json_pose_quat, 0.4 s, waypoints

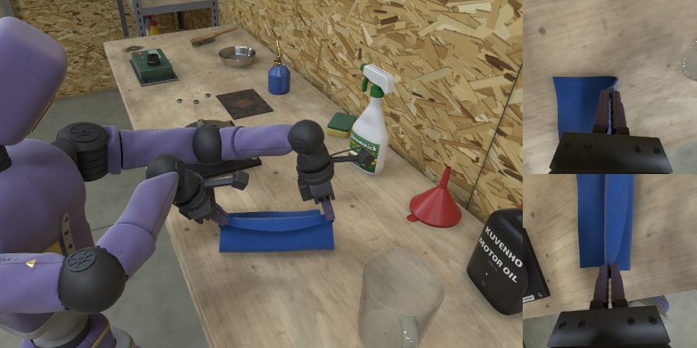R 306 213 91, 31 44 -84, 50 -83 -24, 4. L 500 304 91, 31 5 -95, 39 -92 8, 3. Camera 608 -323 659, -30 74 -60, 93 37 -1
{"right": {"position": [0.306, 0.213, 0.091], "rotation": [0.182, -0.933, -0.228, -0.211], "gripper": 0.004}, "left": {"position": [0.500, 0.304, 0.091], "rotation": [0.010, 0.966, 0.202, 0.158], "gripper": 0.003}}

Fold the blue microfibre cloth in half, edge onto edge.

{"right": {"position": [0.294, 0.249, 0.069], "rotation": [0.230, -0.922, -0.240, -0.199], "gripper": 0.005}, "left": {"position": [0.487, 0.342, 0.070], "rotation": [0.023, 0.967, 0.204, 0.154], "gripper": 0.000}}
